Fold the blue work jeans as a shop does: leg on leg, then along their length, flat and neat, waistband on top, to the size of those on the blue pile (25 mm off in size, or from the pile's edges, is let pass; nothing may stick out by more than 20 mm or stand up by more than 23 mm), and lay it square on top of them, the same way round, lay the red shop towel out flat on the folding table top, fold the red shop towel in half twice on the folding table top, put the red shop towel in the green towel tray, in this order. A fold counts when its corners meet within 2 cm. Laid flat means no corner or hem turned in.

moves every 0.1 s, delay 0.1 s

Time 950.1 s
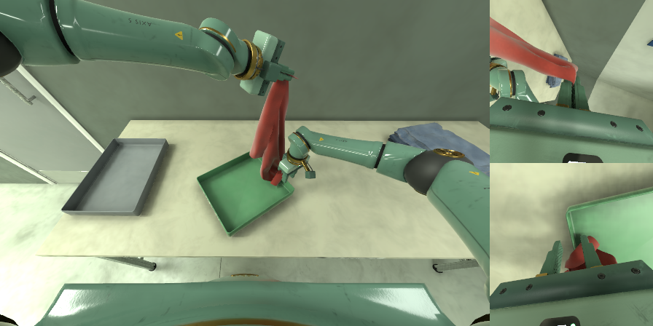C551 R546646346499600500418499443033e596567298 L532545362578538549532408520003e425511304 E500551

R499521499
R499519499
R500512500
hold
hold
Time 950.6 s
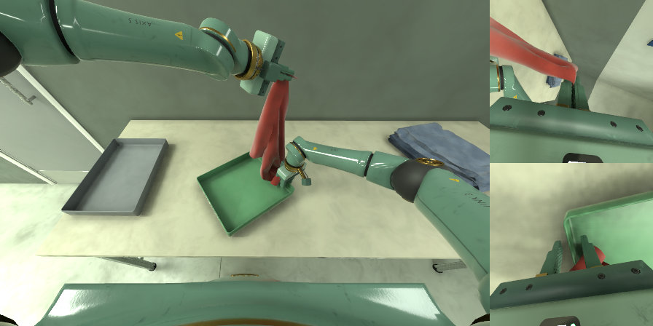C551 R546654346499600500418499443033e593571297 L532545362578538549532408520003e425511304 E500551

R500499499
R500499499500500500489
hold
R500499500500500499489
hold
R499500500500500500500
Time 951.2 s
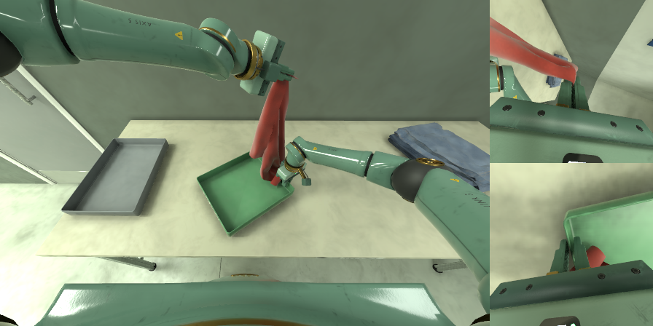C551 R546654346500600500418500443011e593571297 L532545362578538549532408520003e425511304 E500551

hold
R500499499500500500489
hold
hold
hold
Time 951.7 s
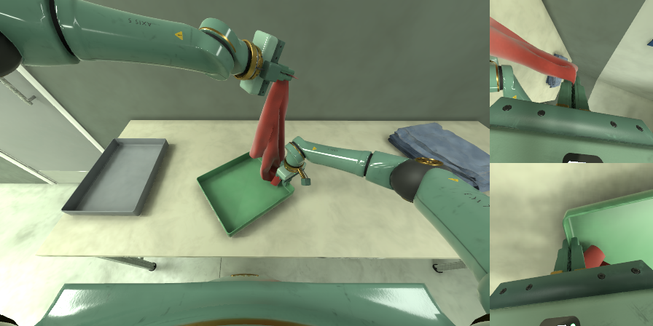C551 R546654346499600500418499443003e593571297 L532545362578538549532408520003e425511304 E500551

hold
hold
L500497499
L500495499
L500493499
L501493499
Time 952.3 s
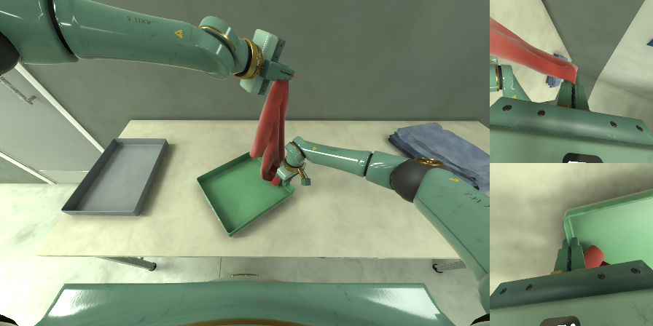C551 R546654346499600500418499443003e593571297 L532544362578538549532408520003e425509303 E500551

L500493499
L499493499
hold
R500500499 L500497499501500501500
hold
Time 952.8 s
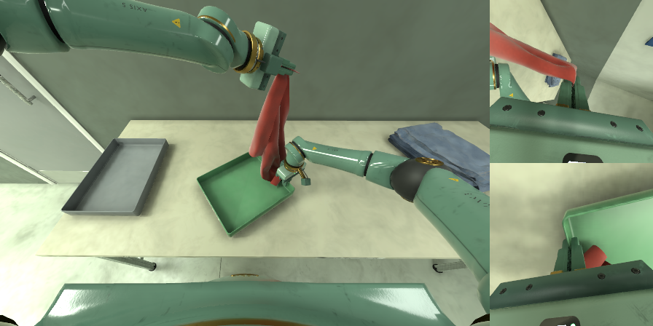C551 R546653346500600500418500443003e593571297 L532541362578538549532408521003e426506303 E500551

hold
hold
hold
hold
hold
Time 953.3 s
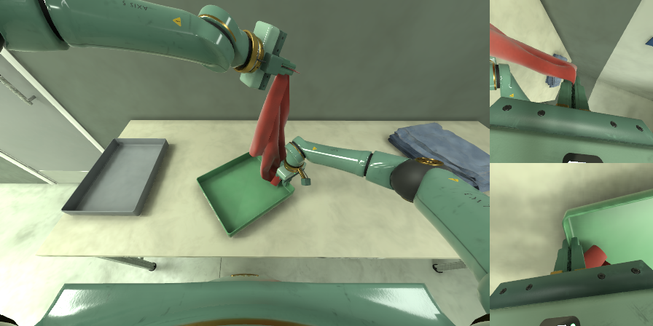C551 R546654346499600500418499443003e593571297 L532541362578539549533408520003e426506302 E500551

L500496499
L499493499
L499492500
L499492500
L500492499
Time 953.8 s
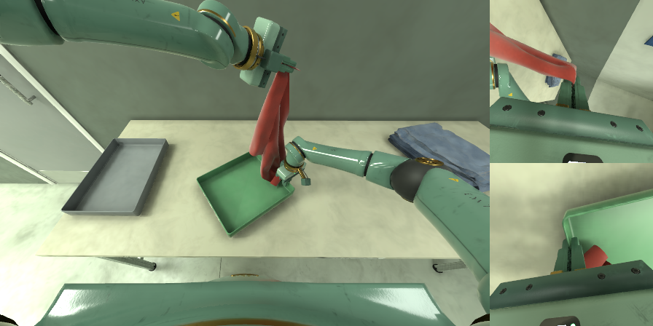C551 R546653346499600500418500443003e593571297 L532539362578539549533408520003e427503301 E500551

L500491499
hold
hold
hold
hold
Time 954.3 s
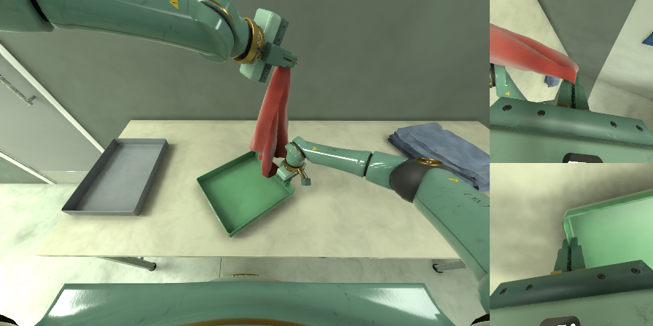C551 R546654346499600500418499443003e593571297 L532537362578538549533408520003e427501300 E500551

L500499499
hold
hold
hold
hold
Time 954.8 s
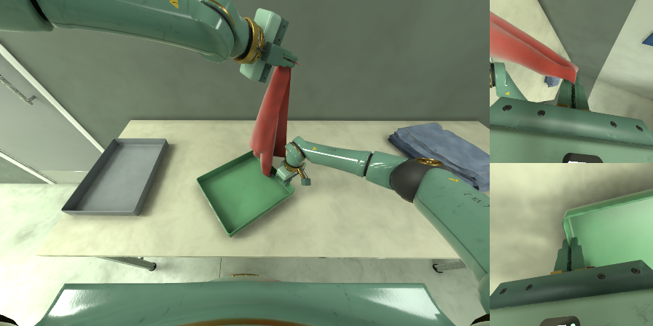C551 R546654346499600500418499443003e593571297 L532537362578538549533408520003e427501300 E500551

hold
hold
hold
hold
hold
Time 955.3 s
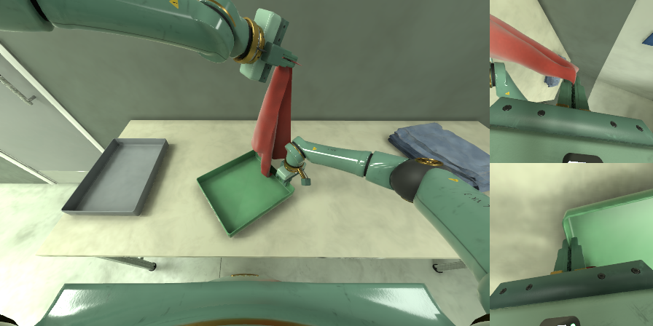C551 R546654346499600500418499443003e593571297 L532537362578539549533408520003e428501300 E500551

hold
hold
hold
hold
hold
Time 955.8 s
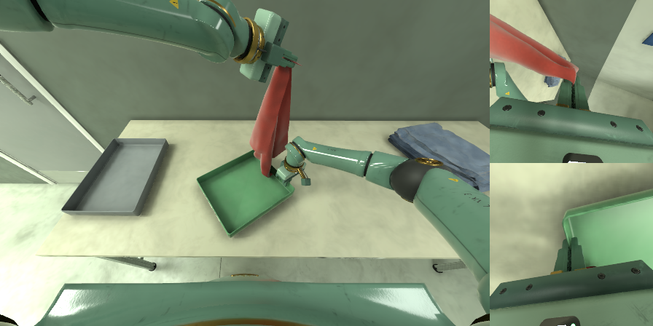C551 R546654346499600500418499443003e593571297 L532537362578539549533408520003e428501300 E500551

hold
hold
hold
hold
hold
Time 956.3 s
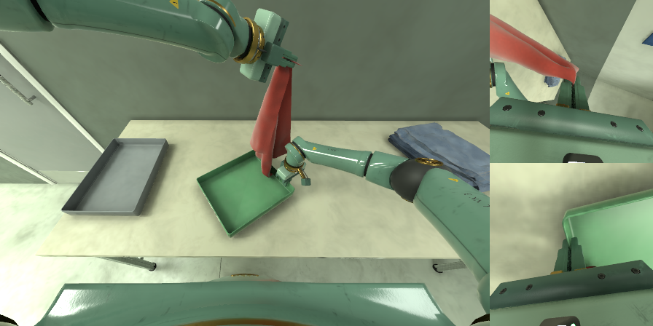C551 R546654346499600500418499443003e593571297 L532537362578539549533408520003e428501300 E500551

hold
hold
hold
hold
hold
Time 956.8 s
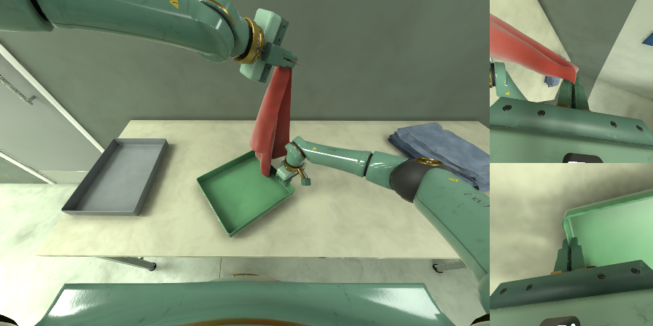C551 R546654346499600500418499443003e593571297 L532537362578539549533408520003e428501300 E500551

hold
hold
hold
hold
hold
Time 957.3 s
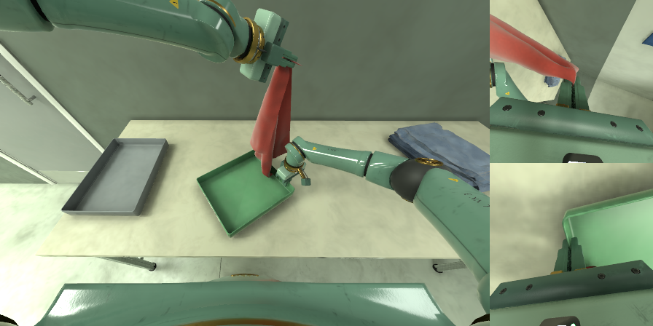C551 R546654346499600500418499443003e593571297 L532537362578539549533408520003e428501300 E500551

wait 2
L499484497501500499500
L499468495501500498500e502476486
L498461495501500498500e502473484
L498462496501500498500
L497464497501500498500
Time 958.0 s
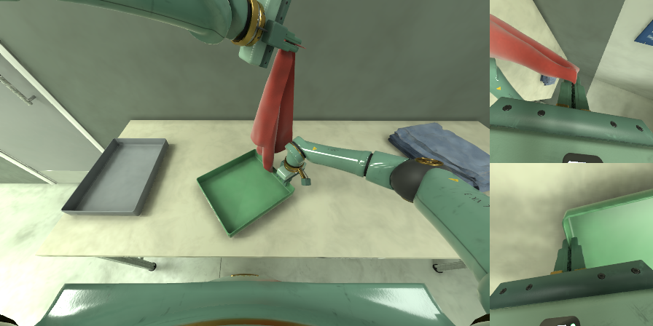C551 R546654346499600500418499443003e593571297 L532525361579536550531407519003e427492295 E500551

L496465497501500498500
L495467495502500498500
L493468493502500498500
L491469493502500497500e490496493
L489470494
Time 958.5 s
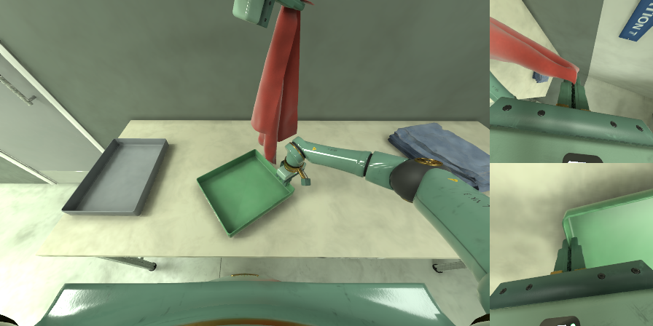C551 R546654346499600500418499443003e593571297 L529507359580532551527405516003e422492293 E500551

L486470494501499498500
L483468494502499497500
L480470492502499497500e483494489
L476472493502498497500
L472474494502498497500
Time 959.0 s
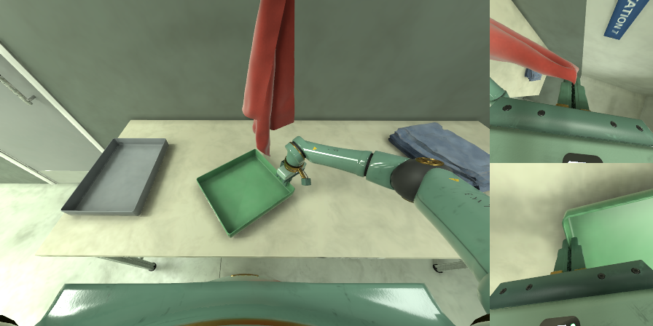C551 R546654346499600500418499443003e593571297 L520491355581526553522404514003e413489287 E500551

L470477495502499498500
L470480495502499498500
L470484495501498497500
L471488494501498498500e479503486
L471492494501497499500
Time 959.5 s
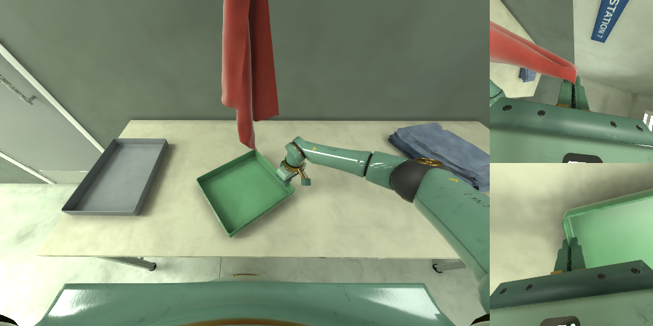C551 R546654346499600500418499443003e593571297 L504481353580521556517402512003e402492281 E500551

L469495494500496500500
L467496494500496500500
L467497494500496500500
L467497494500496500500
L466498495500496500500e481507484
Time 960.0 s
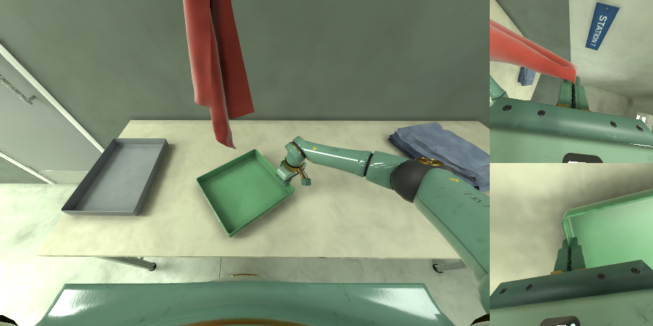C551 R546654346499600500418499443003e593571297 L487478350576520562516402512003e390495273 E500551

L465498496500496500500
L463499495500496500500
L462499494500496500500
L463500494500496500500
L465501495500496501500e485512483
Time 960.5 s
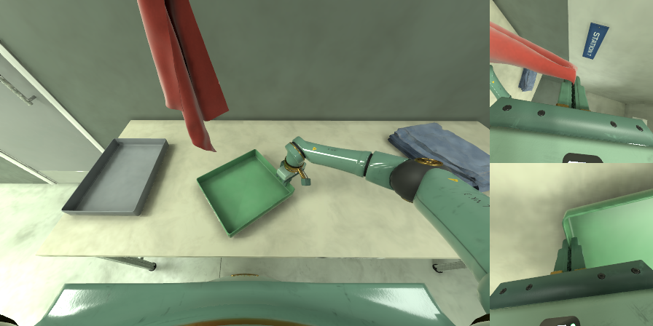C551 R546654346499600500418499443003e593571297 L467478347571520568515402513003e380502265 E500551

L478501497
hold
hold
L501499499
hold
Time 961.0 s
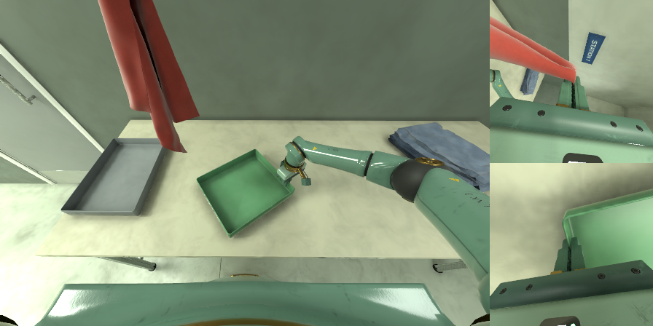C551 R546653346499600500418499443003e593571297 L460478346569521569515402514003e378503262 E500551

hold
hold
hold
hold
hold
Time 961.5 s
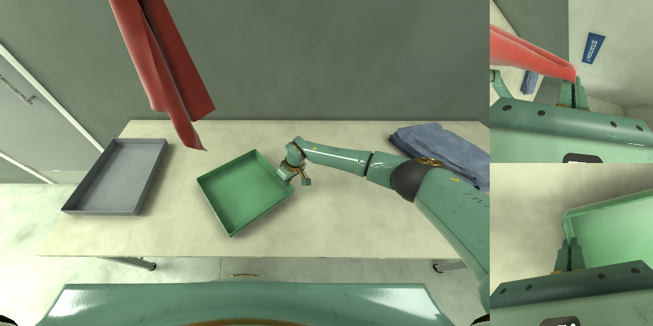C551 R546653346499600500418499443003e593571297 L460478346569521569515402514003e378503262 E500551

hold
hold
hold
hold
hold
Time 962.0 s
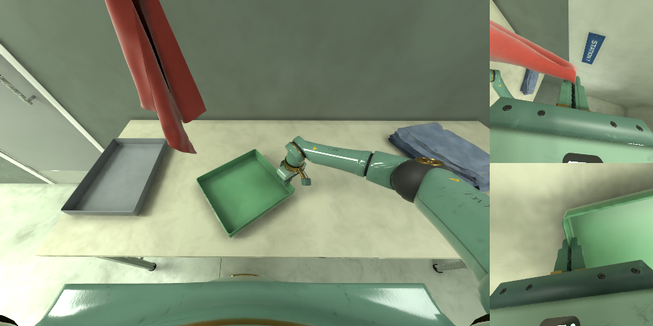C551 R546653346499600500418499443003e593571297 L460478346569521569515402514003e378503262 E500551

hold
hold
hold
hold
hold
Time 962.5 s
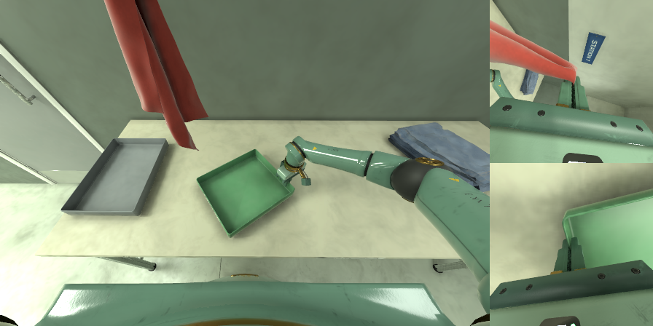C551 R546653346499600500418499443003e593571297 L460478346569521569515402514003e378503262 E500551

hold
hold
R501499500500499500500
R502498501
R502498501500498500500
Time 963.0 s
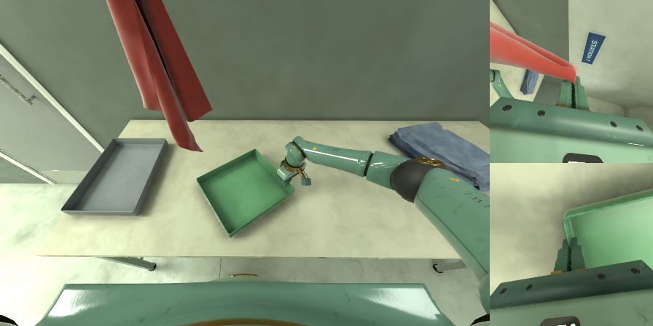C551 R546653346499600500418499443003e593571297 L460478346569521569515402514003e378503262 E500551

R503498502500497500500
R504499503500496500500
R505499504500496500500
R505500504500495500500
R505500505500494500500
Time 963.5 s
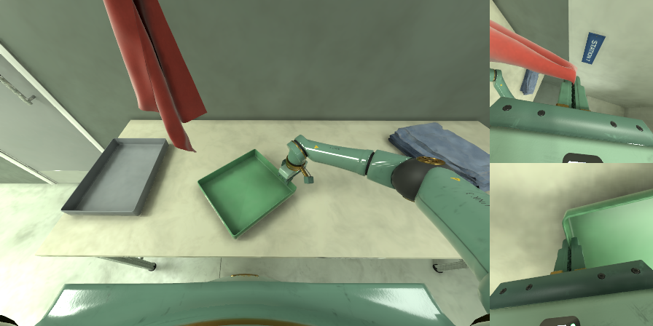C551 R548653347499600500422499438003e593570298 L460478346569521569515402514003e378503262 E500551

R506499506500494500500
R507499507500494500500
R507499507500493500500
R507499507500492500500
R506499507500493500500
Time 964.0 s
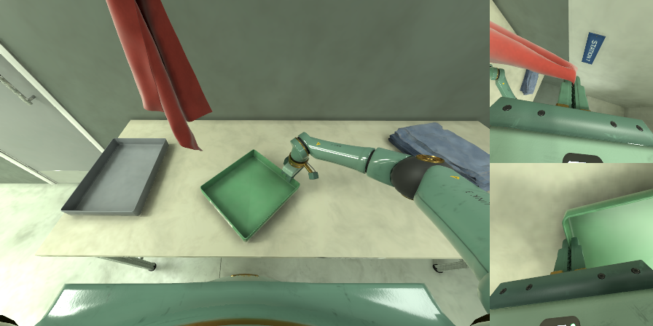C551 R552653351499600499430499429003e592570298 L460478346569521569515402514003e378503262 E500551

R506499507500493500500
R506499507500492500500
R506499507500492500500
R506499506500492500500
R505499505500493500500
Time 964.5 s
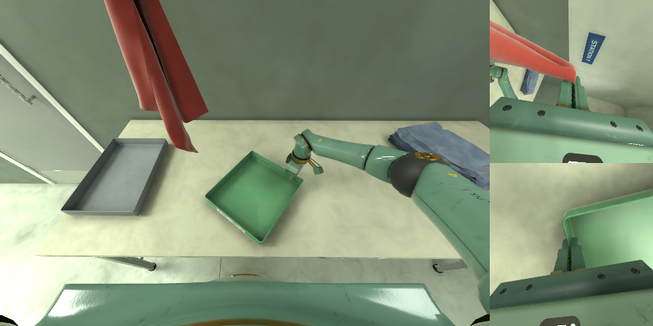C551 R555653355499600499441499419003e591569299 L460478346569521569515402514003e378503262 E500551

R504499505500493500500
R503499506500493500500
R503499506500494500500
R503499505500494500500
R502499504500495500500
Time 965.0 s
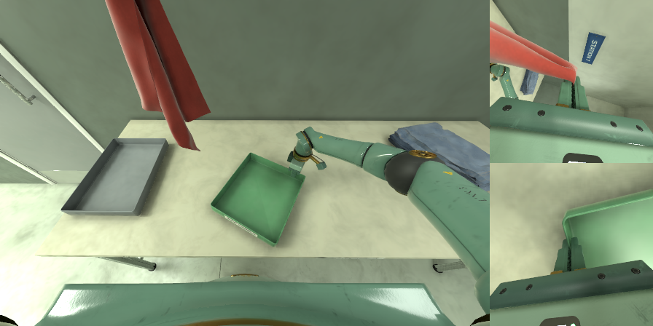C551 R557653358499600499452499413003e589568300 L460478346569521570515402514003e378503262 E500551

R501499503500495500500
R501499503500497500500
R501499502500497500500
R500499501
R500499501500498500500
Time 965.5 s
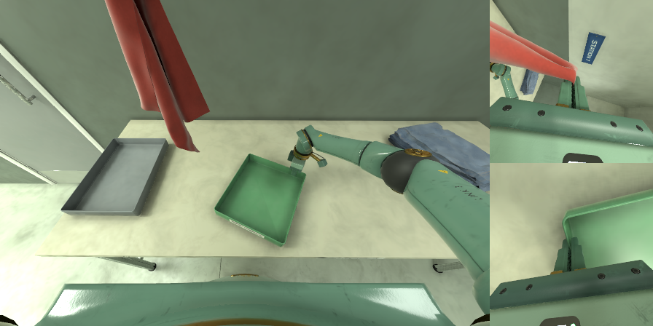C551 R557653360499600499458499409003e587568301 L460478346569521569515402514003e378503262 E500551

hold
hold
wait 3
R499498499
hold
hold
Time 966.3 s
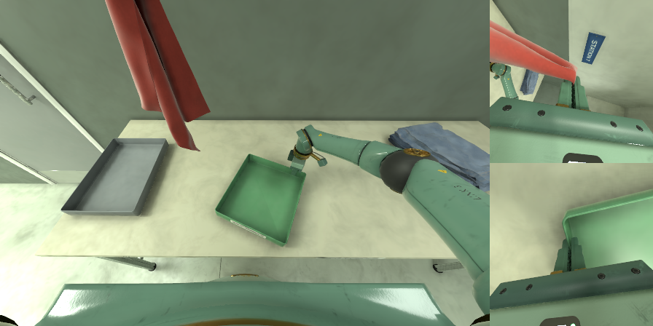C551 R557653360500600500459499409003e587568301 L460478346569521569515402514003e378503262 E500551

hold
hold
hold
B500501504
B502502515
B503504529
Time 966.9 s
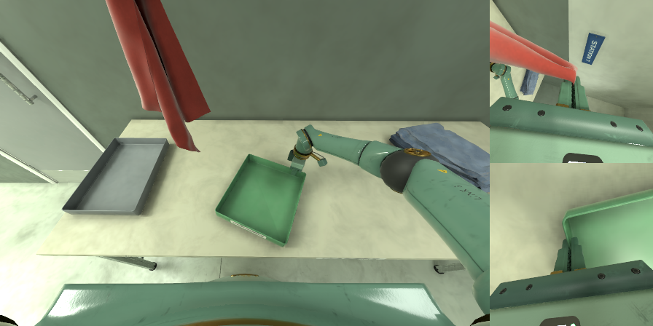C551 R557653360500600499459499409003e587568301 L460478346569521570515402514003e378503262 E500551

L498500500500500499500 B504506543
B505507554
B507509564
B507510571
B507510575
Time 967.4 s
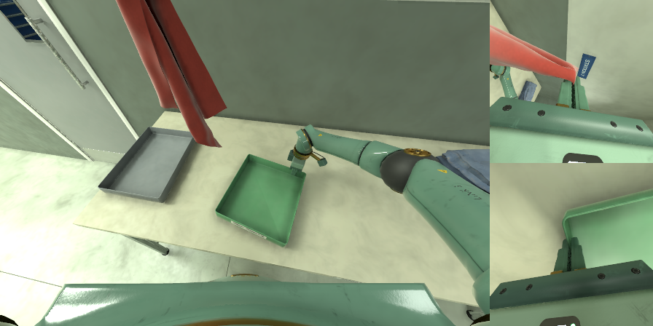C551 R557653360499600499459499409003e587568301 L460478346569520569515402514003e378503262 E500551

B507510575
B507510570
B506509564
R501499499 B506508556
B505506543
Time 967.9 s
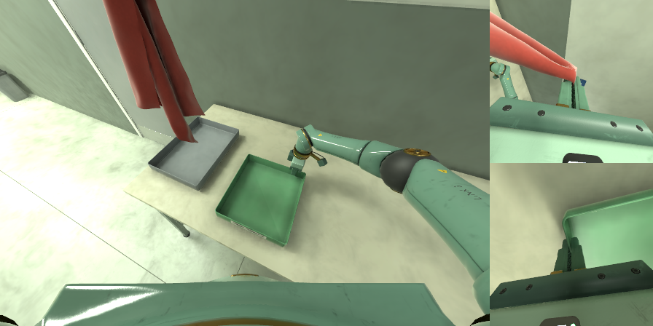C551 R557653360500600499459499409003e587568301 L460478346569520569515402514003e378503262 E500551

B503504530
B501502515
hold
hold
hold
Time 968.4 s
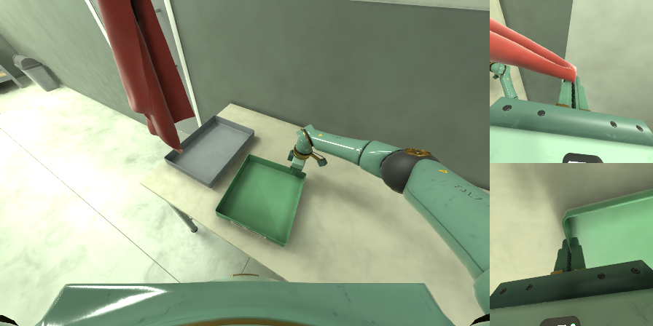C551 R557653360499600499459499409003e587568301 L460478346569520569515402514003e378503262 E500551

hold
hold
hold
hold
hold
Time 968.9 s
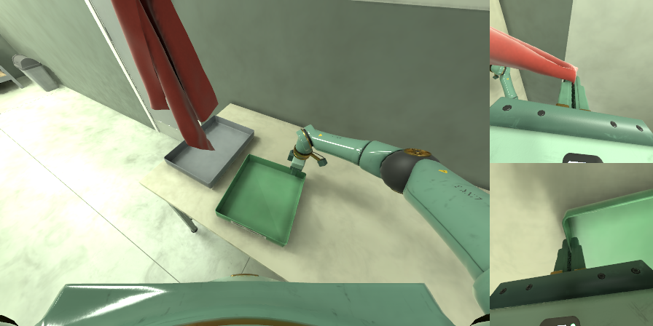C551 R557653360500600499459499409003e587568301 L460478346569520569515402514003e378503262 E500551

hold
hold
hold
L500499499
hold
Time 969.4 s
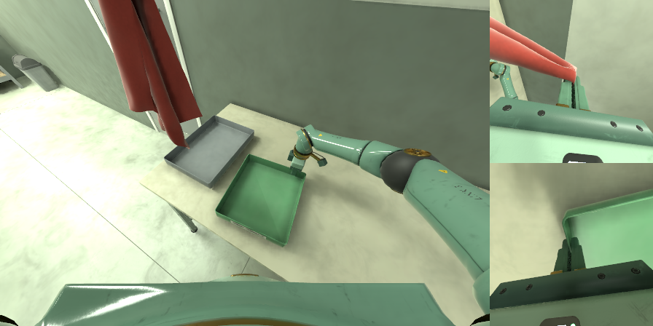C551 R557653360499600499459499409003e587568301 L460478346569520569515402514003e378503262 E500551

hold
hold
hold
hold
hold
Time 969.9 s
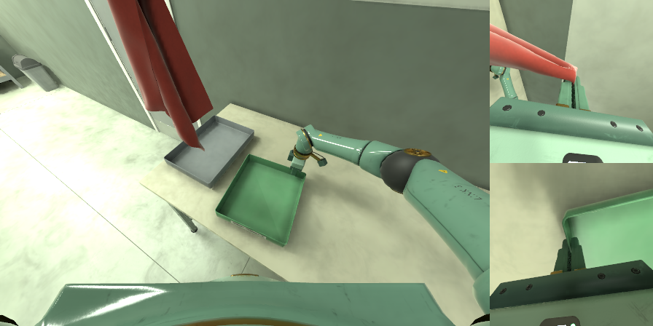C551 R557653360500600499459499409003e587568301 L460478346569520569515402514003e378503262 E500551

hold
hold
hold
hold
hold
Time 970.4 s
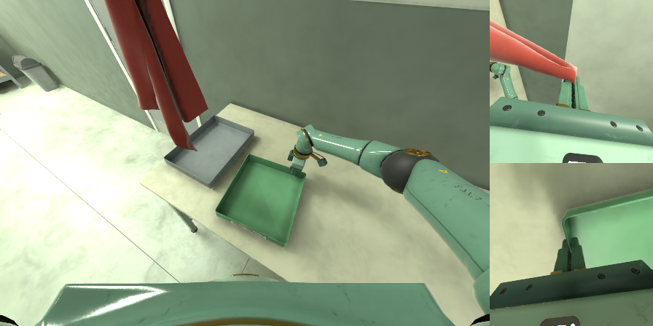C551 R557653360500600499459499409003e587568301 L460478346569520569515402514003e378503262 E500551

hold
R498500502
R495500505
R494500506
R494500506
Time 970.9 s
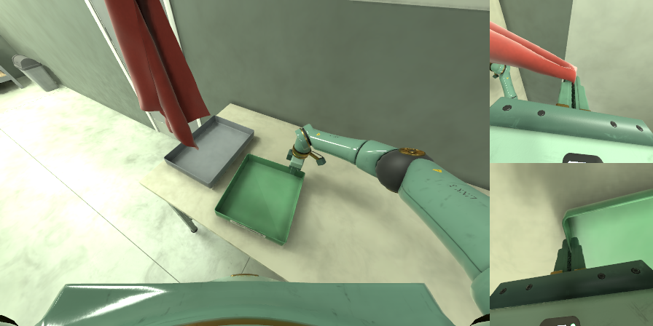C551 R556653362499600499459499409003e584569302 L460478346569520570515402514003e378503262 E500551

R495500506
R496500506
R495501506
R495501506
R497501504
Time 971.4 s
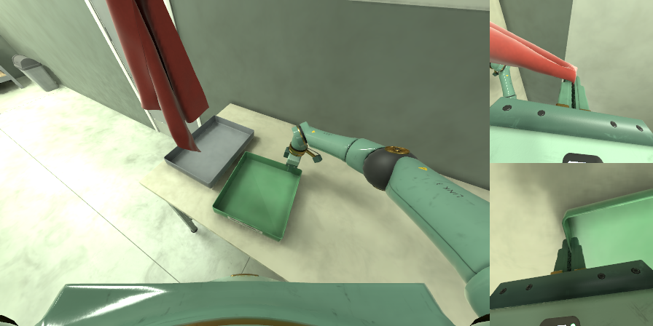C551 R553653365499600499459499409003e577569304 L460478346569520570515402514003e378503262 E500551

hold
R500501500
hold
hold
hold
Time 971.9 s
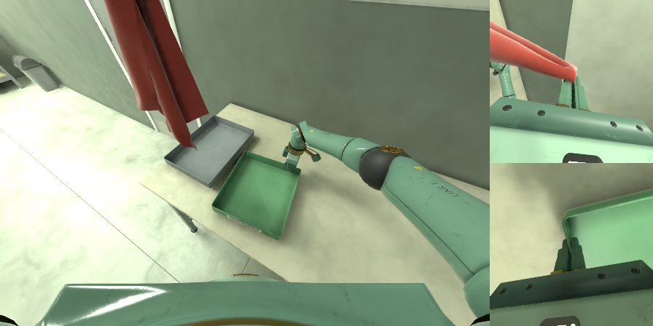C551 R553653366499600499459499409003e576569304 L460478346569520569515402514003e378503262 E500551

hold
hold
R500501500500500500514
R500501500500500500510
hold
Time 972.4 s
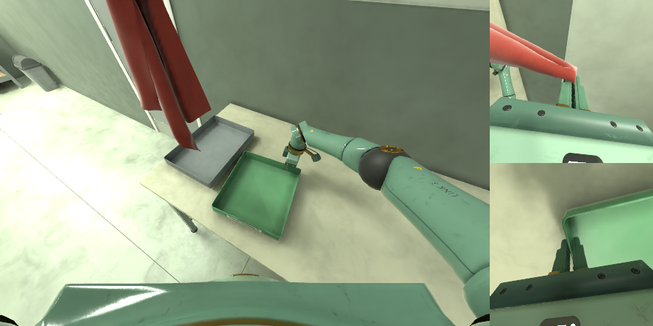C551 R553654366499600499460499409013e576569304 L460478346569520569515402514003e378503262 E500551

hold
R501499499500501500517
hold
hold
hold
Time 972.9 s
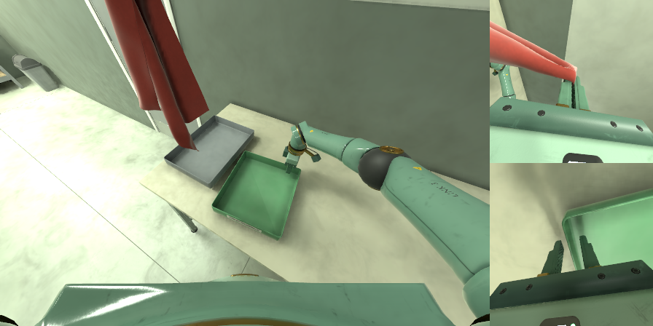C551 R553654365499600499459499409030e576569304 L460478346569520569515402514003e378503262 E500551

R500500500500500500503
hold
R499496499
R499484499
R500473500
